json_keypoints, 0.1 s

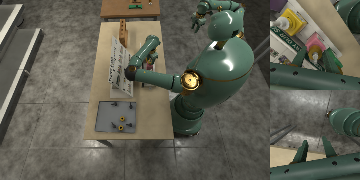R 361 -314 222, 0 0 -100, -94 35 0, 40. L 434 132 151, 0 0 -100, -98 18 0, 47. Base. Camera -18 704 1071, 34 -30 -89, -70 -71 -3
{"right": {"points": [361.3, -314.1, 342.5, 388.7, -324.5, 222.4, 332.8, -303.6, 222.6]}, "left": {"points": [433.8, 132.4, 270.9, 401.2, 138.3, 150.8, 467.3, 126.5, 151.1]}, "base": [0.0, 0.0, 0.000]}

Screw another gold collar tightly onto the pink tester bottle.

{"right": {"points": [361.3, -314.0, 342.6, 388.9, -324.4, 222.4, 333.0, -303.5, 222.7]}, "left": {"points": [434.4, 133.5, 271.5, 402.5, 124.2, 151.4, 466.9, 143.1, 151.6]}, "base": [0.0, 0.1, 0.000]}
